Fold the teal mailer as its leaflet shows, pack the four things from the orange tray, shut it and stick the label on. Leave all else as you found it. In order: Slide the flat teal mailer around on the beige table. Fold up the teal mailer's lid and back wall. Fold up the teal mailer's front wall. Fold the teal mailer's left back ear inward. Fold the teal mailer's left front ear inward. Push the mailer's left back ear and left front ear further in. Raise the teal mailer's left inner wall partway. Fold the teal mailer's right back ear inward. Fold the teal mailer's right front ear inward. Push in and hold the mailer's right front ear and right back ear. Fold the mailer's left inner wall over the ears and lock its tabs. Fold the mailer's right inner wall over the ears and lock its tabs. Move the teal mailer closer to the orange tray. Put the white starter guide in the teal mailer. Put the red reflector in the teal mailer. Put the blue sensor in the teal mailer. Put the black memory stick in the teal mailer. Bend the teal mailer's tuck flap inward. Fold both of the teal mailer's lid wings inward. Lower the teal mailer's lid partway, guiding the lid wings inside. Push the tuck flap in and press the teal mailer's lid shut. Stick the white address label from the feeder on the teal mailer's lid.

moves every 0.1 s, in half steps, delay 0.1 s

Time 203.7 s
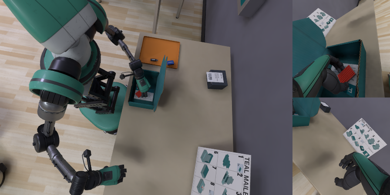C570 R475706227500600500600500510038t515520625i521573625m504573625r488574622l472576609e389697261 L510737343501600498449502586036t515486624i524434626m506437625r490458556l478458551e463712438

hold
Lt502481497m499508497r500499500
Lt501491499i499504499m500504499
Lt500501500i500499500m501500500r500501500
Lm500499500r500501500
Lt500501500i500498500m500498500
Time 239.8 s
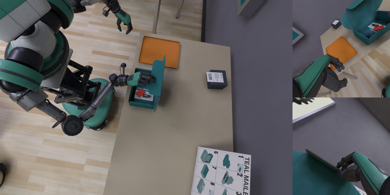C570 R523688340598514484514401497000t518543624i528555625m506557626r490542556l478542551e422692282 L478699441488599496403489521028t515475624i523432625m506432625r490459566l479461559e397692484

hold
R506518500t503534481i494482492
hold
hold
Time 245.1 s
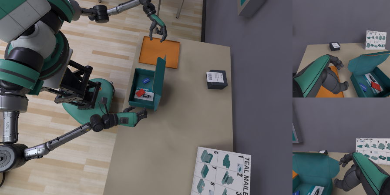C570 R506685297542569559591473467047t515516624i524578626m506578625r490540566l479539560e386653245 L533683411487570430402501518047t515484624i523422625m506422625r490459566l479461559e441689462

R549492464519490524500 L538498472489498500500
R557492466522488526500e564522517 L539500468490498499500
R560498472522486524500 L539502468493498499500
R556508493514490517500 L535506470
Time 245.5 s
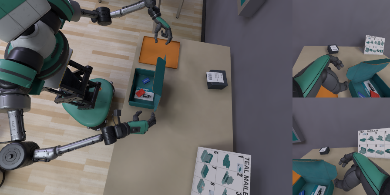C570 R516684290525566571596494472047t515516624i524578626m506578625r490540566l479539560e398656248 L541683405488565425402502517047t515484624i523422625m506422625r490459566l479461559e446688456

R548512508507496507500 L526506473
R527510512 L512504484
hold
R500498500500500500500
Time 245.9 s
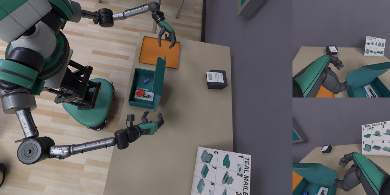C570 R523685292521564574597498474047t515516624i524578626m506578625r490540566l479539560e405658251 L544684401488565425401502517047t515484624i523422625m506422625r490459566l479461559e449687452

hold
hold
hold
hold
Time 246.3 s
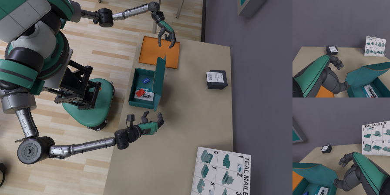C570 R523685292521564574597498475047t515516624i524578626m506578625r490540566l479539560e405658251 L544684401489565425401502517047t515484624i523422625m506422625r490459566l479461559e449687452

hold
L499498501
hold
L500498500499500501500
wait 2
R513512512502500507500 L508514483500500506500
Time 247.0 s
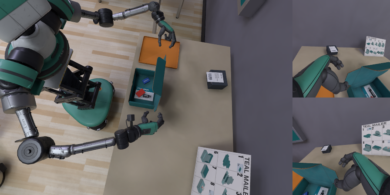C570 R523685292521564574597498475047t515516624i524578626m506578625r490540566l479539560e405658251 L544684401488564424401502517047t515484624i523422625m506422625r490459566l479461559e449687452

R527526526502500513500 L515526464503500511500
R532534536500500514500 L516534454503500514500
R526532533500500511500 L510532457502500510500
R516528532 L501530462502500507500
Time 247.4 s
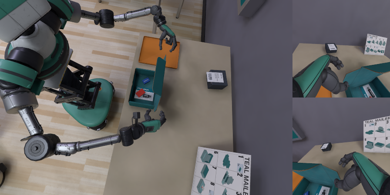C570 R527691297516565575597506475047t515516624i524578626m506578625r490540566l479539560e413659256 L547689395483564425402494517047t515484624i523422625m506422625r490459566l479461559e452686447

R511528532501500504500 L495528465
R508526532 L494526466
R506524528 L495524470
R505516518 L497514483
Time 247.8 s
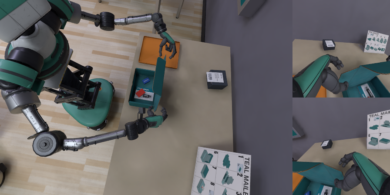C570 R530696303514564575596509475047t515516624i524578626m506578625r490540566l479539560e416662258 L546695388482564426402492517047t515484624i523422625m506422625r490459566l479461559e451688444

hold
hold
hold
Rt500505501i500494500m500496501 Lt500495500i500505500m500505500
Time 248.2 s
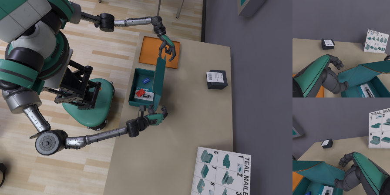C570 R530698305514565575596509475047t515516624i524578626m506578625r490540566l479539560e416662259 L546696386482564426402492517047t515484624i523422625m506422625r490459566l479461559e451689444

L500500500
Rt500505500i500494499m500495500 Li500505500m500505500
Rt500505500i500494500m500494500 Lt500496500i500505500m500505500
Rt500505500i500494500m500494500 Li500505500m500505500
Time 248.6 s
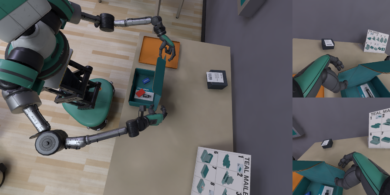C570 R530698305514564575596509475036t515521625i524571625m506573625r490540566l479539560e416662259 L546696386482564426402492517037t515480624i523427625m506427625r490459566l479461559e451689444

Rt500504500m500495500 Lt500497500i500505500m500505500
Rt500505500i500494500m500494500 Lt500497500i500505500m500505500
Rt500505500i500494500m500494500 Lt500497500i500505500m500505500
Rt500505500i500494500m500495500 Lt500497500i500505500m500505500
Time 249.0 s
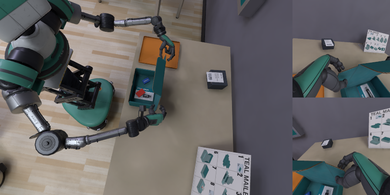C570 R530698305514564575596509475024t515527625i524565626m506566626r490540566l479539560e416662259 L546696386482564426402492517028t515476624i523433625m506434625r490459566l479461559e451689444

Rt500505500i500494500m500494500 Lt500496500i500505500m500505500
Rt500505500i500494500m500494500 Li500505500m500505500
Rt500505500i500494500m500494500 Lt500496500i500505500m500505500
Rt500505500i499494500m500494500 Lt500496500i500505500m500505500
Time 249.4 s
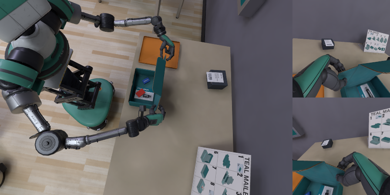C570 R530698305514564575596509475010t515533625i524557626m506559626r490540566l479539560e416662259 L546696386482564426402492517018t515472624i523440625m506440625r490459566l479461559e451689444

Rt500506500i499494500m500494500 Lt500496500i500505500m500505500
Rt499506500m500494500 Lt499496500i500505500m500505500
Rt500503499i500497499m500499499 Lt499496500i500506500m500505500
Rt501510496i499494497m500496497r500501498l500500499 Lt500496500i500505500m500504500
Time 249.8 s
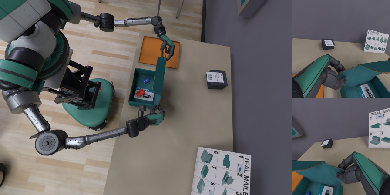C570 R530697305514564575596509475000t515537625i524553626m506552626r490540566l479539560e416662259 L546696386482564426402492517007t515468624i524445626m506446625r490459566l479461559e451689444

Rt502519492i498490496m499493495r500500497l500500497 Lt500496500m500503500
Rt502523490i497489495m499491495l501500497 Lt500496500
Rr500500497 Lt500499500i500502499
Ri496488495m499490495r500500497l501501497 Lt501491497i499506498m499505497r500500499l500500499
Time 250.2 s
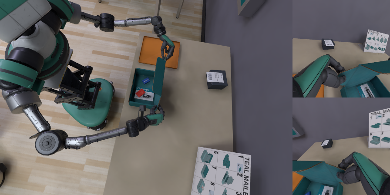C570 R530698305514565575596509475000t515539624i524552626m506552625r490540563l479539557e416662259 L546696386482564426402492517001t515465625i524449626m506449626r490459566l479461559e451689444

Lt502483494i497510496m499509495r500500497l500500497
Rr500500497 Lt503478491i496512495m499511494l501500497
Rr500500497l500500498 Lt502479491r500500497
Lt502478491i497512495r500500497l501499498
Rt503522491m500491495r500501498l500500498 Ll500500498
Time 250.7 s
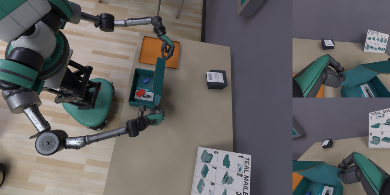C570 R530698305514564575596509475000t515539624i524551626m506552625r491540559l479540553e416662259 L546696386482564426402492517000t515463624i523450625m507450625r490459561l479460556e451689444

Lr500500497l500500498
Lr500500497l500500498
Ri497487495r499501499l500501499
R497498500500504500500 L497498500500498500500r499499497l500499498
R489498503497516500500 L487498499500484500500
R479498507496530499500r500501499l500501499 L476498499501468499500
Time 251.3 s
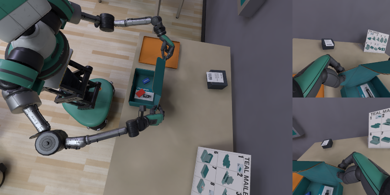C570 R530698305517565574595509470000t516539624i525551626m507552625r490541557l479541551e415661257 L545696386485564425401492513000t515463624i523451625m507450625r490459557l479460552e450690445

R472498515496538499500 L466498498503458497500i497511495r500499499l500499499
R471498519497542497500 L466498495503454497500
R472500523497546497500 L466498489501450499500
R474500527497550497500 L464498482501446499500t504478491i497509496m498512493r500498499l500499499
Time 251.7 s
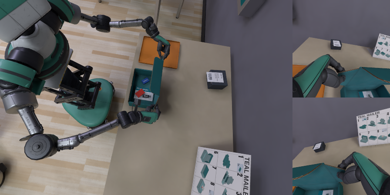C570 R526697306535567566585506448000t515539624i525550626m507552625r490542556l478542551e409657253 L541696387506566425401494486000t514463624i524452625m507449625r490458556l478459551e440699450

R477498533497552497500 L461498477501444496500
R480500539497554497500 L463500470501444496500
R484500543499554496500 L465500467500442497500t507479492
R485502544499554496500t504521491i495486494r500501499 L470502462500442497500i496512495m503511494
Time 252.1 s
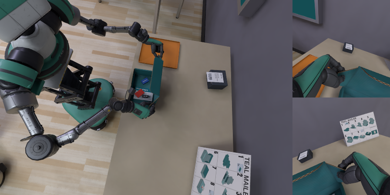C570 R522697309558567546560503420000t516539624i525552626m507551624r490542556l478542551e413663256 L535696385536567435414497449000t513463623i525450625m502450625r490457556l478458551e434706443

R488502544499554499500 L474502461500442497500
R494502544499554499500i495484493m499493497 L478504459501442499500t504478491i495514494m503508496e511502430
R497504541499550499500 L482502464501446499500e529486447
R498504537499542499500 L488502466501452499500e536476460
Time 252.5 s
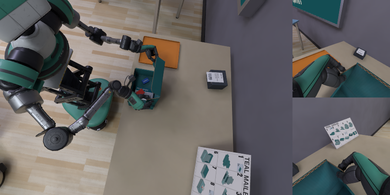C570 R520697315573565521526501404000t517539624i525553627m507551624r490543556l478542551e425668268 L531696379560566455441498419000t517464624i528449626m504453624r490457556l478458551e435707431

R499504530499528501500 L491502472500466497500t499477491i491515494m500505498e528480468
R500502520499514501500
Rt500522491i495484493 Li492517493m500506497
L499502496501502501500
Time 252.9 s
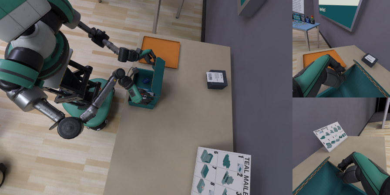C570 R520697318576565506508500400000t518539624i525554627m507551625r490543556l478542551e430669275 L530696376569565469459500409000t516463624i521448626m505452625r490457556l478458551e439705427

hold
Li499515494
Rt500516494i495487495m499495498 Lt500483494i500512495m499506497
Rt500506498i498496498m500498499 Lt500494498i501504499m500502499
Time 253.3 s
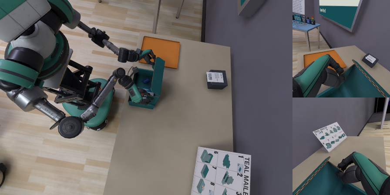C570 R520697318576565506508500400000t518539624i525554627m507551625r490543556l478542551e430669275 L530696377569565469459500409000t516463624i518449626m506451625r490457556l478458551e439705427

Rt500499500i500501500m500501500 Lt500501500i501499500m500499500
Rt500499500i501501500m500501500 Li499499500m500499500
Rt500498500i501501500m500502500 Lt499502500i499499500m500498500
Rt500497500i500501500m500502500 Lt499502500i499494501m500497500
